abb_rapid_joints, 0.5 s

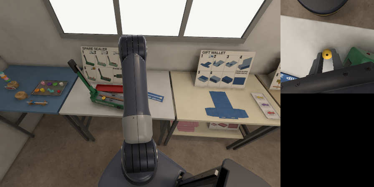R joints 48 57 98 0 25 -17, 330 -305 768, 0 0 -100, 52 86 0, 24. Torso joints 530. Base. Camera -13 91 1551, 39 -51 -77, -80 -60 0
MoveAbsJ [48.4,57.1,97.5,-0.1,25.1,-17.1], vmax, fine, tool0;
g_MoveTo 24.5;
Set_torso [530.3];
Set_base [0.0,0.0,0.0];

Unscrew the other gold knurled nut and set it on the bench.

MoveAbsJ [48.3,57.4,97.5,-0.1,24.9,-17.0], vmax, fine, tool0;
g_MoveTo 35.5;
